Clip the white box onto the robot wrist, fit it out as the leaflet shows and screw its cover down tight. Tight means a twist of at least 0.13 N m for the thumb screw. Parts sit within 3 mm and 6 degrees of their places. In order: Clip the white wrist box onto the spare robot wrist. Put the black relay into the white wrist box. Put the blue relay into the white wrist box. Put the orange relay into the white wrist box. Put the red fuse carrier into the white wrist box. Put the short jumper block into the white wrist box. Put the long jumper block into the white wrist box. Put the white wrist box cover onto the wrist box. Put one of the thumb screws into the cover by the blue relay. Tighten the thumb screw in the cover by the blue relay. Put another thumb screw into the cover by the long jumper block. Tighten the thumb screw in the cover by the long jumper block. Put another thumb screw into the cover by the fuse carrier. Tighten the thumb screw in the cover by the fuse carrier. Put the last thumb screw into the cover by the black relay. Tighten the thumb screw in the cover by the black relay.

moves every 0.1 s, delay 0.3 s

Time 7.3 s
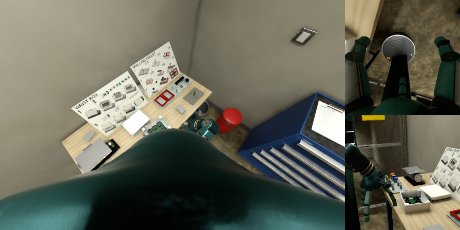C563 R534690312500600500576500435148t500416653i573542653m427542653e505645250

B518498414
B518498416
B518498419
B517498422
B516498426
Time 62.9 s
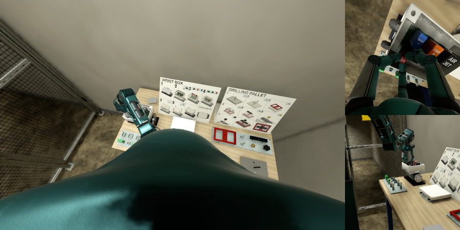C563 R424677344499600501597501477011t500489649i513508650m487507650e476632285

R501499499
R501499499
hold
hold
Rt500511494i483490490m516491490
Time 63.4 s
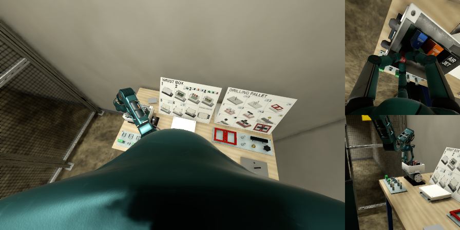C563 R425677342500600500597500477011t500488650i513508651m487507651e477632284

R501499500t500499500i499500500m501500500
Ri501500500m499500500
Rt500499500i501501500m499500500
Rt500499499i501501499m499501499
hold
hold
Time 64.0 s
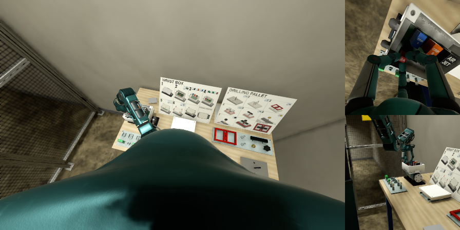C563 R425676342500600500597500477016t500486650i515509652m485508652e477632284

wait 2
R500499500
R500494500
R500484500500498500500
R496481497500490500500
R490486491500476500500t500497502i501500501m499501501
R484495485500465500500t500496502i502501501m498501501
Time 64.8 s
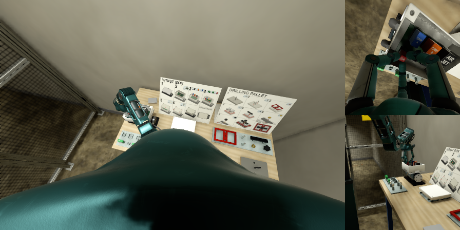C563 R425675342500600500597500477018t500485649i516509651m484509651e477632284

R480500482500459500500t500495502m498501501
R478503480499457500500i502501501m498501501
R478505480499456500500t500497501
R479507481499456500500
R480510482499456500500
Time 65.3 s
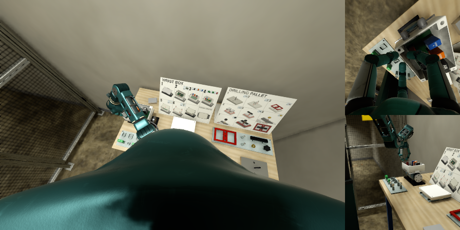C563 R418670336500600501596500529023t500481651i518510652m483510652e473629288

R481514483500456500500
R483518484500457500500
R484521485500457501500
R485523485502457502500
R487521486504459504500
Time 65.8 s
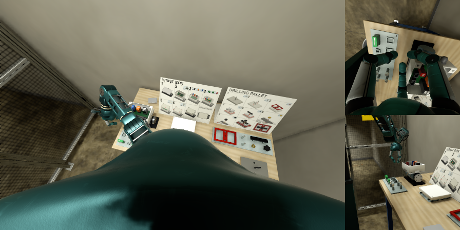C563 R408676326500600501547499588026t500479652i518511652m482510652e461620292

R490517489506464505500
R491511494507467506500
R491507499508469506500
R491503502508469505500
R493501503508469502500
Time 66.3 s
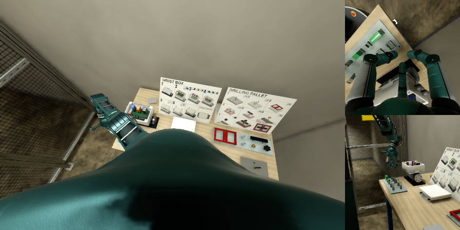C563 R401686320493600506478493597026t500479652i518511652m482510652e450609293

R495500502508470500500
R497500500506470498500
R499500499505470496500
R499499499506470496500
R500500498505470496500
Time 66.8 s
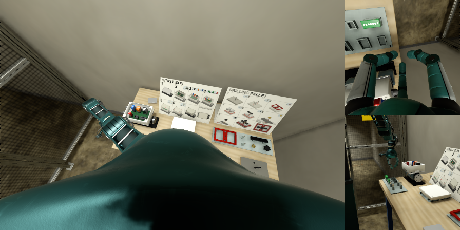C563 R397687321483598512431479570026t500479652i518511652m482510652e446610288

R503500497503470494500
R505500495501469492500
R507500493500469491500
R510502491498469490500
R513502490497470490500
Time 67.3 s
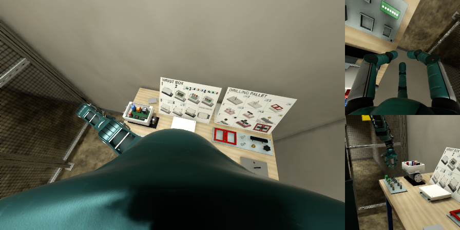C563 R398687320485598510404483522026t500479652i518511652m482510652e443610284

R516503488497469492500
R519504486497467494500
R522506483498464496500
R526506481500460498500
R529507480500457499500
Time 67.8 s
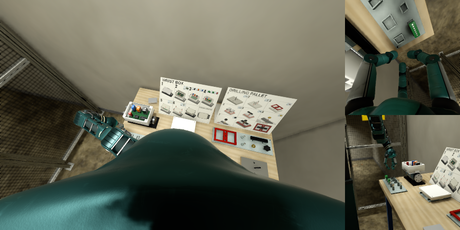C563 R405688315497600501405498468026t500479652i518511652m482510652e445615278

R529507479500456500500
R528507479500456500500
R529507480500456500500
R528506481500457500500
R526506481500459500500
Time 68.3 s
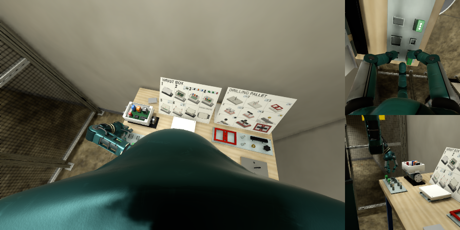C563 R418692305500600500451500413026t500479652i518511652m482510652e466636263

R522506484500465500500
R517505488500474501500
R510502493500484501500
R504501497500493500500
hold
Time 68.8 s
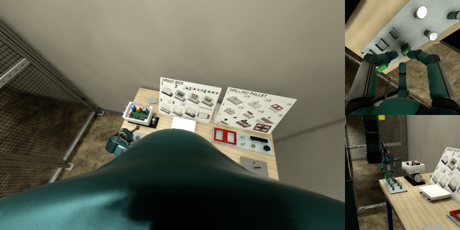C563 R431695296500600500519500402026t500479652i518511652m482510652e491644251

hold
hold
hold
hold
hold
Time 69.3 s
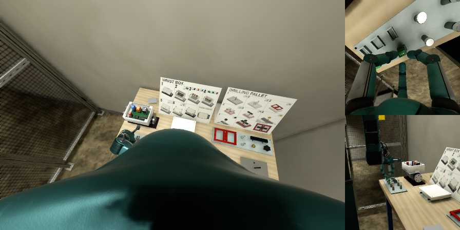C563 R433695295500600500529500404026t500479652i518511652m482510652e497645248

hold
R500507499
R500514499
R501517499
R500515499
R500509499
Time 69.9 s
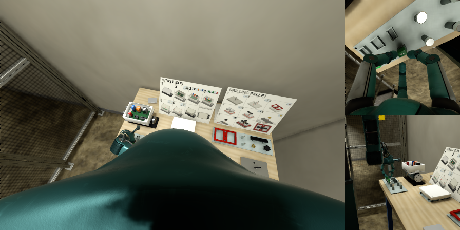C563 R433696295500600500529500404026t500479652i518511652m482510652e497645248

hold
hold
Rt500502500i498499500m502499500
Rt500504500i496498500m504498500
Rt500504500
Rt500504500i496498500m504498500
